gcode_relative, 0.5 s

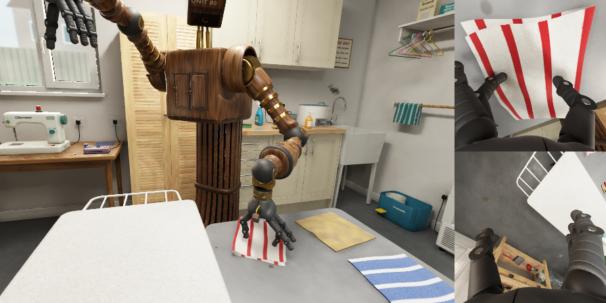R 676 14 1334, 0 0 -100, 0 100 0, 126, tips 0 -75 145, 23 74 147, 0 74 147, -23 74 147. L 382 456 758, 0 2 -100, 6 -100 -2, 79, tips 0 49 145, 23 -102 129, 0 -48 146, -23 -103 129. Camera 1037 668 1220, -86 -45 -24, -47 88 3

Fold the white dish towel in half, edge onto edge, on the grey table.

T1 G91 G1 X-0.8 Y-1.1 Z0.0 A0.0 B0.0 C-0.1 S126.1
T2 G91 G1 X-17.5 Y-14.3 Z-0.1 A0.0 B-0.1 C18.0 S80.7
